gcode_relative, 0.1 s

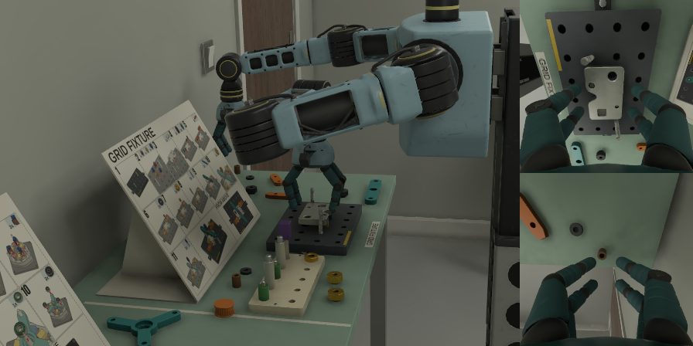R 588 -384 61, 0 0 -100, 100 5 0, 26, tips 19 -21 131, 19 21 131, -19 21 131, -19 -21 131. L 300 1 68, 0 0 -100, 100 -4 0, 66, tips 19 41 131, 19 -41 131, -19 -41 131, -19 40 131. Base. Camera 17 1439 596, 25 -92 -30, -97 -25 -5

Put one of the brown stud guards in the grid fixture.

T1 G91 G1 X-0.3 Y-0.6 Z-3.2 A-0.1 B0.0 C-1.0 S26.3
T2 G91 G1 X10.7 Y11.2 Z9.6 A0.0 B0.0 C-8.3 S67.2
